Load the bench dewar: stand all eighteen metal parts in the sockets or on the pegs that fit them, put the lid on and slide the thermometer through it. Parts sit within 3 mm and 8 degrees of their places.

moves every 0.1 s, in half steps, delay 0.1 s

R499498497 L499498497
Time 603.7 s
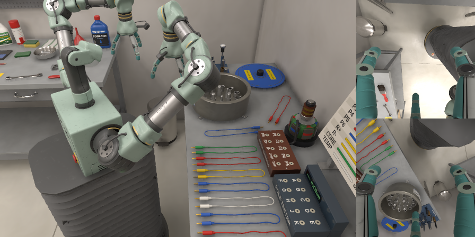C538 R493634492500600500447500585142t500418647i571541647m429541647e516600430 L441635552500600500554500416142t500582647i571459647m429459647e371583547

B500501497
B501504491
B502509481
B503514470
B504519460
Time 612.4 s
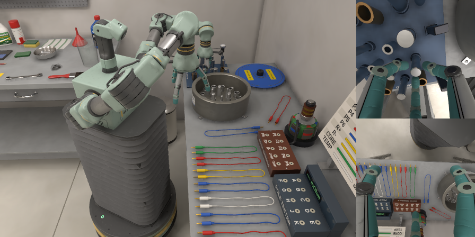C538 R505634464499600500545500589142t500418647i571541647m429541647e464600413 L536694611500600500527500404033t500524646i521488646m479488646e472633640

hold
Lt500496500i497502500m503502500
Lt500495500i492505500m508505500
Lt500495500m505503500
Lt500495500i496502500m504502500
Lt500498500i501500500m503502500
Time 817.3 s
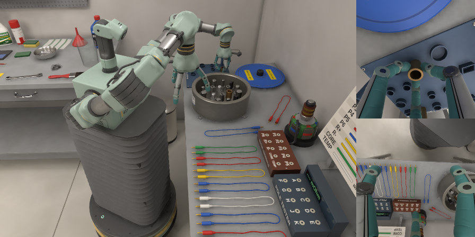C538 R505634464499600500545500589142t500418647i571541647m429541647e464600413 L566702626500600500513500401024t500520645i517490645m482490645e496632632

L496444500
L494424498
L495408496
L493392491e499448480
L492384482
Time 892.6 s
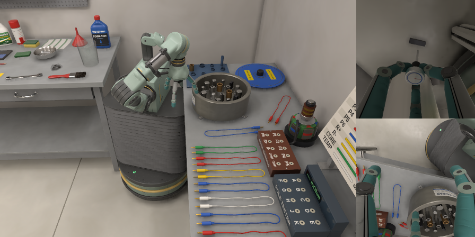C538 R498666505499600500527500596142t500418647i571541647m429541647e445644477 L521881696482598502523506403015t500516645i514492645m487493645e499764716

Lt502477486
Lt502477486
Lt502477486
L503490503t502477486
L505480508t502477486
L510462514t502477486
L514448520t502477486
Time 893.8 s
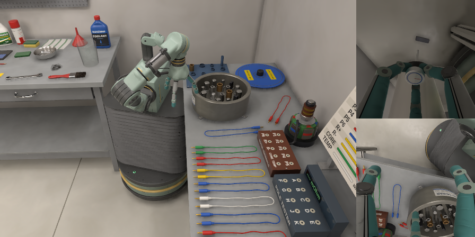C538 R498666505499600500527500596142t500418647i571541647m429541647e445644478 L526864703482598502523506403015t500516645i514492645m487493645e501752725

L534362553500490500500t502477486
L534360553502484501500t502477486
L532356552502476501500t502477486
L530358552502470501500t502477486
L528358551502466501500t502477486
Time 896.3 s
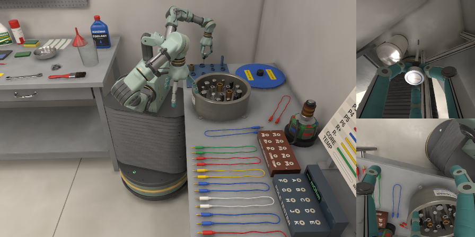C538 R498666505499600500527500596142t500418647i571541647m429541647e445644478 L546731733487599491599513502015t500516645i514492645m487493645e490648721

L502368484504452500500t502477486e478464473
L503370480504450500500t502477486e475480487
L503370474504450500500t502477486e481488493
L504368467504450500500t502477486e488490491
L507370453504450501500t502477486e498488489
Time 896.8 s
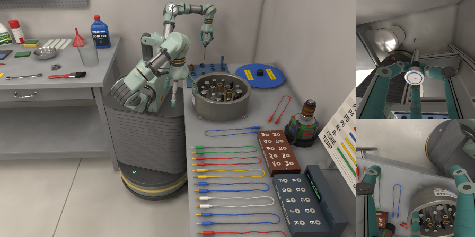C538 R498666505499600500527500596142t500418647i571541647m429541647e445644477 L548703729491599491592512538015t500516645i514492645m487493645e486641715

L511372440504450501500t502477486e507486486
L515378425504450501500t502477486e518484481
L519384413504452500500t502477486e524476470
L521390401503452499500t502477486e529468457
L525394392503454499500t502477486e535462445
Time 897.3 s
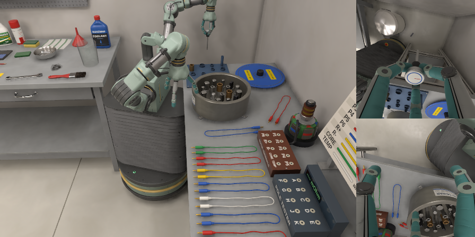C538 R498666505499600500527500596142t500418647i571541647m429541647e445644477 L551678716494599491573511567015t500516645i514492645m487493645e487638712

L528402384502456501500t502477486e542462439
L531410381502458501500t502477486e547464436
L532424373502460501500t502477486e550470440
L533440365503462499500t502477486e552478447
L532464361503466499500t502477486
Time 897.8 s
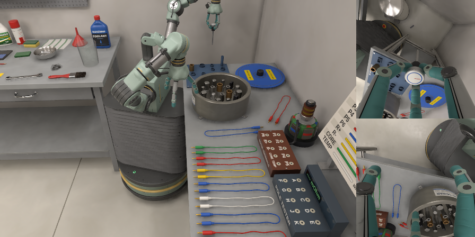C538 R498666505499600500527500596142t500418647i571541647m429541647e445644477 L557660693496600492550509586015t500516645i514492645m487493645e494630701

L530486362503470499500t502477486e554500469
L526498371500478500500t502477486
L524504383500484500500t502477486e554506475
L520504399t502477486e555508473
L518502411t502477486
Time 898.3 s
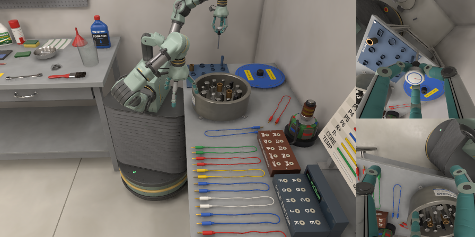C538 R498666505499600500527500596142t500418647i571541647m429541647e445644477 L564658666497600494534507594015t500516645i514492645m487493645e504629693

L514500426498498499500t502477486e545508476
L512498438t502477486
L508498454t502477486
L506500466t502477486e526506486
Lt502477486
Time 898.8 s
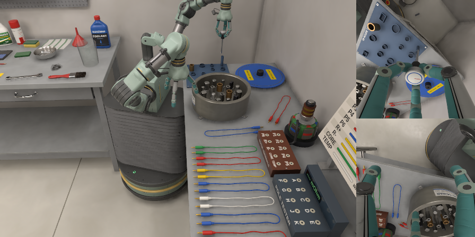C538 R498666505499600500527500596142t500418647i571541647m429541647e445644477 L567658653498600493533507594015t500516645i514492645m487493645e512630688

L501498492t502477486
Lt502477486
Lt502477486
Lt502477486
Lt502477486
Lt502477486
Lt502477486m521512486
L497498501t502477486
Lt502477486i472520477
Lt502476486
L497498501t502476486
Lt502477486
Lt502477486i473520477
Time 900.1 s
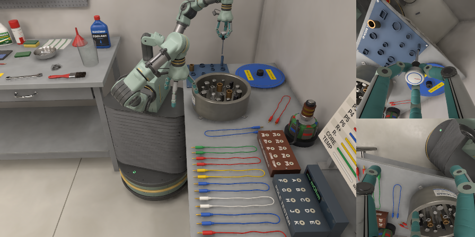C538 R498666505499600500527500596142t500418647i571541647m429541647e445644477 L567659651498600493533507594015t500516645i514492645m488493645e514630687

L497498501t502477486
Lt502477486
L500502504t502477486i472521477
L502504505498500499500t502477486
L504508506t502477486
L505510504496500500500t502477486i473520477
L503510503t502477486
L501508503t502477486i472520477
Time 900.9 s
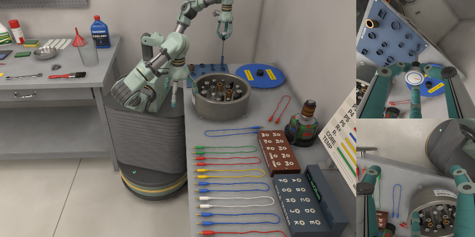C538 R498666505499600500527500596142t500418647i571541647m429541647e445644477 L568660652498600492533509594015t500516645i514492645m488493645e514631689

L499508502t502477486
L497512501t502477486
L496520500t502477486
L496522500t502477486
L497516501t502477486
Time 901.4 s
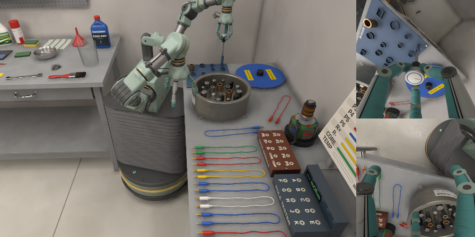C538 R498666505499600500527500596142t500418647i571541647m429541647e445644477 L568663652497600491533509594015t500516645i514492645m488493645e515633691

Lt502477486
Lt502477486
Lt502477486
Lt502477486
L497498501t502477486
L497510501t502477486
L497526501t502477486
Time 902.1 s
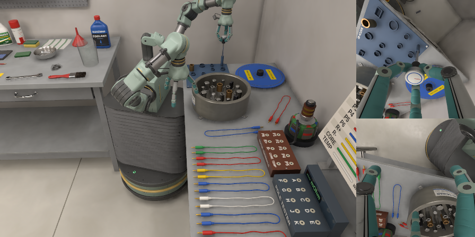C538 R498666505499600500527500596142t500418647i571541647m429541647e445644477 L568665652497600491533509594015t500516645i514492645m488493645e516634693

L497542501t502477486e516528527
L497548501t502477486
L500546500t502477486
L500538500t502477486
L500530500t502477486
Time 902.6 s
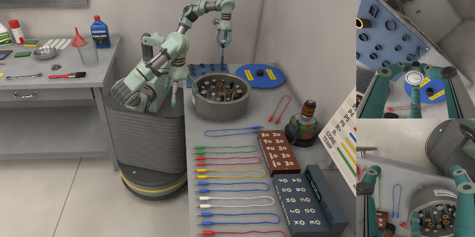C538 R498666505499600500527500596142t500418647i571541647m429541647e445644478 L568674652497600491533509594015t500516645i514492645m488493645e518639698

L497522501t502477486
L497516501t502477486m521513485
L497510501t502477486
Lt502477486
Lt502477486
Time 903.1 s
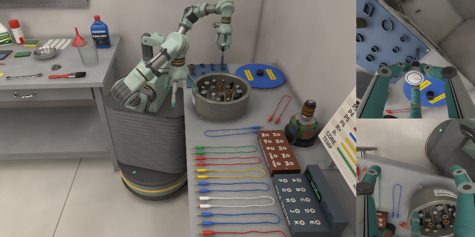C538 R498666505499600500527500596142t500418647i571541647m429541647e445644478 L568678652497600491533509594015t500516645i514492645m488493645e519642700

L497498501t502477486
Lt502477486
Lt502477486
Lt502477486
Lt501485493i482513488m513508492
Lt500497499i497503499m502501499
Lt500501500i501500500m499500500
Lt500502500i502499500m498499500
Lt500503499i502499499m497499499
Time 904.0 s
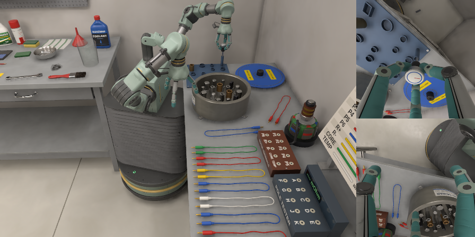C538 R498666505499600500527500596142t500418647i571541647m429541647e445644478 L568678652497600491533509594019t500518645i516491646m486492645e519642700

Lt500506500i505497500m493496500
Lt500516500i514492500m486491501
Lt500514501i512493501
Lm491494501
Lt500503501
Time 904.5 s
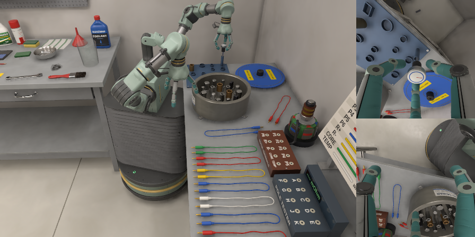C538 R498666505499600500527500596142t500418647i571541647m429541647e445644478 L568678652497600491533509594049t500533646i528484646m473484646e519642700

hold
hold
L497488501
L497478501
L497458501
L497444501500502500500
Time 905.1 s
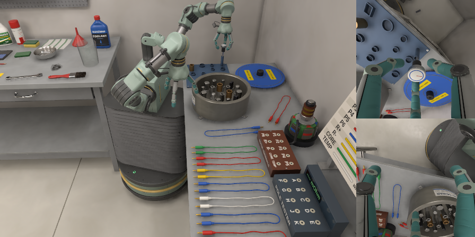C538 R498666505499600500527500596142t500418647i571541647m429541647e445644478 L568677652497600491533510594054t500535647i530483646m470483646e518641700

L493430512500506500500
L489426530499512502500e479466469
L480440567499520504500
L471460602500530506500
L464482632500536506500
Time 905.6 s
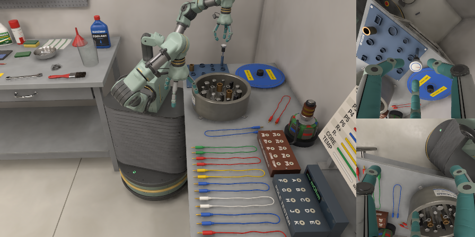C538 R498666505499600500527500596142t500418647i571541647m429541647e445644478 L567664658495599491539510591054t500535647i530483646m470483646e514635695

L462496644499542508500
L461512646499544508500
L465526643499546508500
L466546639501546509500
L465562634501546509500e470528553
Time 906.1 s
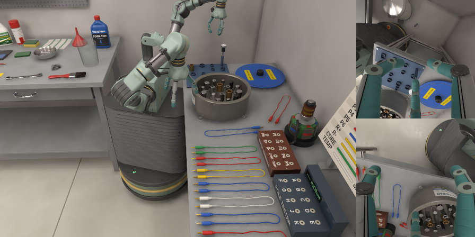C538 R498666505499600500527500596142t500418647i571541647m429541647e445644478 L559665685488599492563514577054t500535647i530483646m470483646e503634701

L466578626500546511500
L469588619500546511500
L471596613501546509500
L471602607499544508500t500496500i497502500m503502500
L472608598499544508500t500495500i496502500
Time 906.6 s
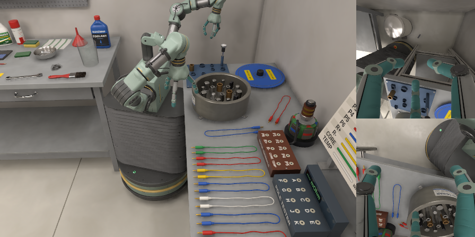C538 R498666505499600500527500596142t500418647i571541647m429541647e445644477 L553682710480598497582519554054t500535647i530483646m470483646e498641713

L473614590499544508500m503502500e483568562
L478622577501546509500t500494498i492504498m508504498
L482630566501546509500t500499500i499500500m501501500
L486636550501546509500t500494499i493504498m506504498
L487640536499544508500t500502501i503499501m498499501e501588549
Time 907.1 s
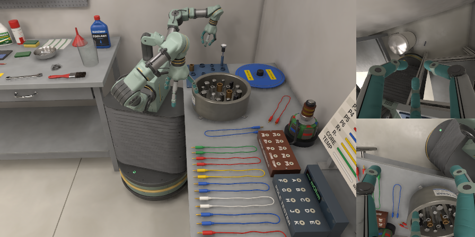C538 R498666505499600500527500596142t500418647i571541647m429541647e445644477 L548706727473596503593525526040t500528646i524486646m476486645e494654725

L490644522499544508500
L493648514499544508500
L495648507499544508500
L496648500499544508500e517588528
L494650498498540506500
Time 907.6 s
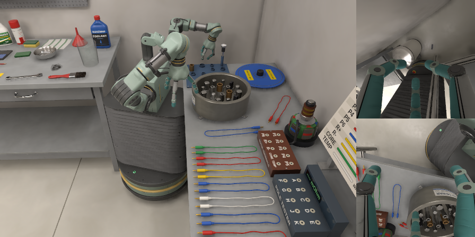C538 R498666505499600500527500596142t500418647i571541647m429541647e445644478 L547736732470595511595531497043t500530646i526486646m475486646e495671733

L495650496498536506500
L492650497497528503500
L490648498497522503500
L487648495495516502500
L482646491495514502500
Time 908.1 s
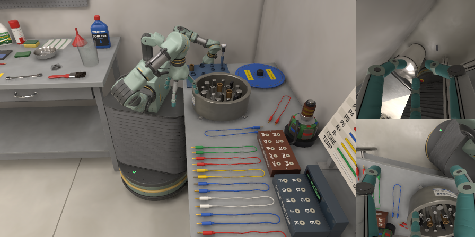C538 R498666505499600500527500596142t500418647i571541647m429541647e445644478 L546766732469594516591534476043t500530646i526486646m475486646e499687737

L478648483495514502500
L475646476497514501500
L471644470496514500500
L466640464496514500500
L464638459496514500500
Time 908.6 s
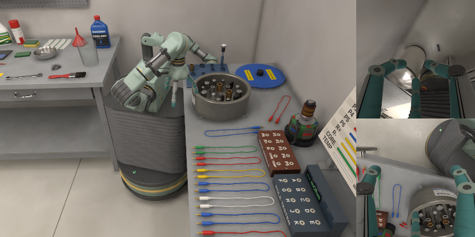C538 R498666505499600500527500596142t500418647i571541647m429541647e445644478 L542796728469594516587535466043t500530646i526486646m475486646e503702737

L462634452496514500500
L462632446494512498500
L464630442493510495500
L462632441493508489500
L459632442491506484500
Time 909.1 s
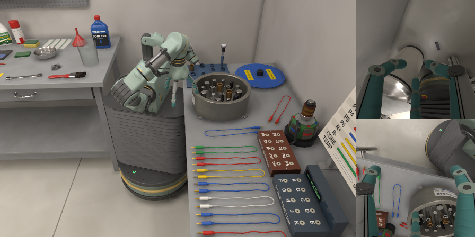C538 R498666505499600500527500596142t500418647i571541647m429541647e445644478 L535823718470594515584533458043t500530646i526485646m475486646e507719735

L456634445491504479500
L455634447489504479500
L458634446489502477500
L458634446487502476500
L461634449487502476500
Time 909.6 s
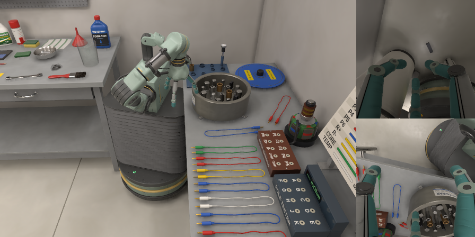C538 R498666505499600500527500596142t500418647i571541647m429541647e445644478 L527851707483598509586519453044t500530646i526486646m475485646e504737731

L461632456489502477500
L468628460491502479500
L474622467492502482500
L480614473492502486500
L484604481495502490500
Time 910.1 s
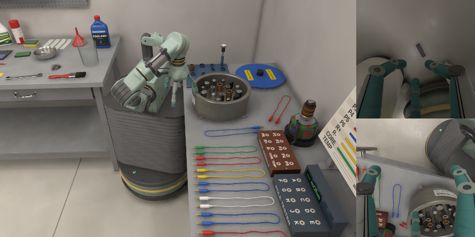C538 R498666505499600500527500596142t500418647i571541647m429541647e445644478 L521877699497600502587504452044t500530646i526486646m475485646e496757723

L488592485e492570435
L492578488
L495566490
L497554490
L499540491
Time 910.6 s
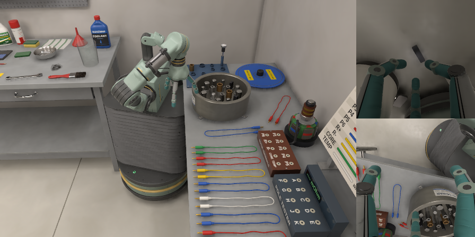C538 R498666505499600500527500596142t500418647i571541647m429541647e445644477 L519894696500600500587500451044t500530646i526486646m475485646e494771711

L500528494
hold
hold
hold
hold
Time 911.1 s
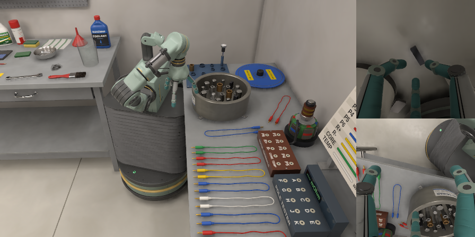C538 R498666505499600500527500596142t500418647i571541647m429541647e445644477 L519900695500600500587500451044t500530646i526486646m475485646e494776704

R498500499 L500500500
R498508499e502510501 L500510500e500512500
R498526499e502526501 L500526500e500528500
R497544501e502546501 L498544499e501546498
R497556501e503556499 L500556500e501556496
R497556501e503558499 L499556502e501558498
R497548501e500550504 L499546502e500550504
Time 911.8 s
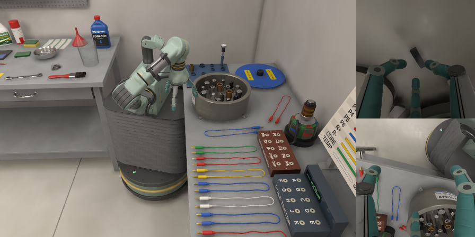C538 R498672505499600500527500596142t500418647i571541647m429541647e445650477 L519906695500600500587500451044t500530646i526486646m475485646e495782704

L499528502
R497512501 L500512500
L500502500
hold
hold
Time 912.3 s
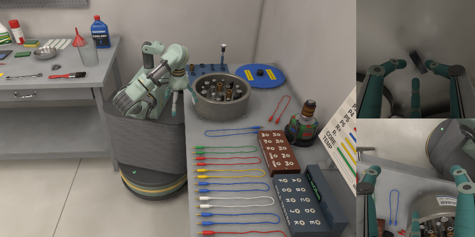C538 R498678505499600500527500596142t500418647i571541647m429541647e445656478 L519912695500600500587500451044t500530646i526486646m475485646e495788704

hold
L499502497
L499508497
L499516497
L501522498
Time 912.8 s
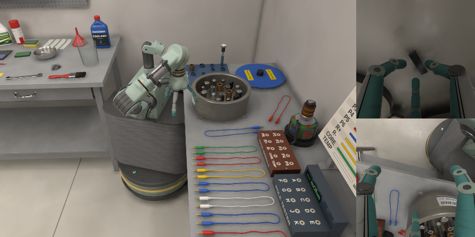C538 R498678505499600500527500596142t500418647i571541647m429541647e445656477 L519913695500600500587500451044t500530646i526486646m475485646e495788704

L501526498
L500528500
L498528499
L498526499
L501522498
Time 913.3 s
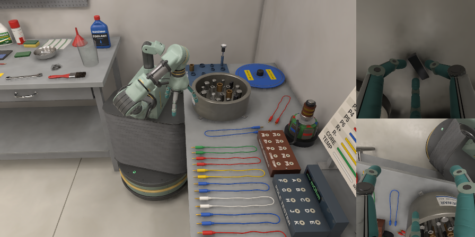C538 R498679505499600500527500596142t500418647i571541647m429541647e445656477 L519918695500600500587500451044t500530646i526486646m475485646e496793697

L500516500
L499512502
L500508500
L502506501
hold
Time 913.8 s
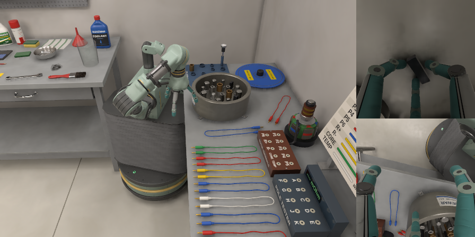C538 R498679505500600500527500596142t500418647i571541647m429541647e445656477 L519921694500600500587500451044t500529646i526485646m474485646e496796690

Lm500500501
L500506500500500500500
Lt500497499i496503499m505502499
Lt500493498i492505497m509505497
Lt500491497i489507496m512507496
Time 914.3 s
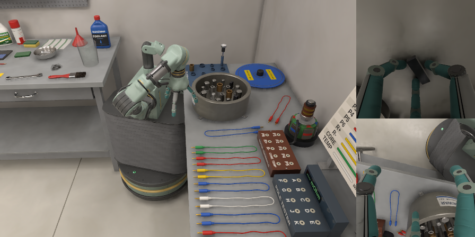C538 R498679505500600500527500596142t500418647i571541647m429541647e445656477 L519921695500600500587500451043t500529646i525485645m473485646e497797689

Lt500490497i488507496m515508495
Lt500504502i507496503m495497503
L493500502t500507503i511494504m490494504
Lt500506503i507497504m497499504
Li504498502
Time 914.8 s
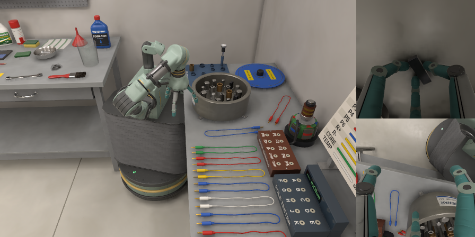C538 R498679505500600500527500596142t500418647i571541647m429541647e445656477 L519922694501600499587499451034t500526645i521488644m480488645e497797689

Li504498502
Lt500503501m502501501
Lm503501501
Lt500501501i501499501m500499501
Lt500495499i494503498m507502498
Lt500490497i487506495m513506494
Lt500487495i484509492m517509491
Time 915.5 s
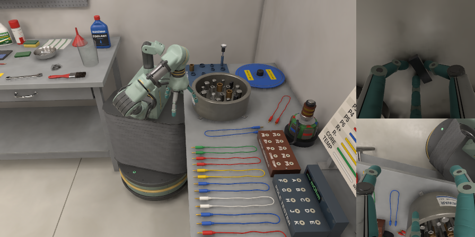C538 R498679505500600500527500596142t500418647i571541647m429541647e445656477 L519921694500600500587500451034t500527646i522488645m480490646e497796689

L494500500t500489496i489506495m512507494
L491496501t500488496m506506497
L491492501t500487496i498504500m503506499
L496488500i496505498m506506497
L500482500i495506497m507508496
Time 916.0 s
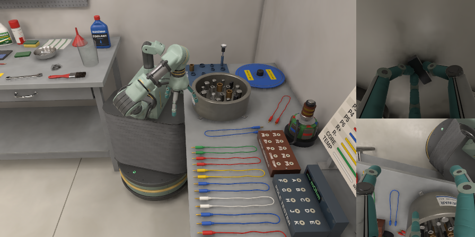C538 R498679505499600500527500596142t500418647i571541647m429541647e445656477 L519921694500600500587500451015t500524645i509492641m493492642e496796690

R498498499 L502478501t500487495
L500474500
L500472500
L499474502
L499476502
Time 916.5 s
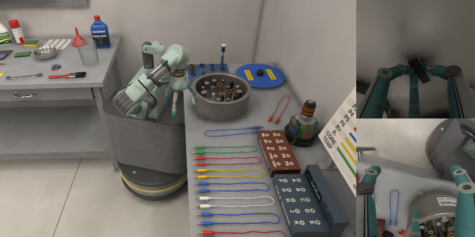C538 R498679505499600500527500596142t500418647i571541647m429541647e445656477 L519918694500600500587500451014t500523646i508492641m494492642e496793697

L500480500
L500484500
hold
hold
hold
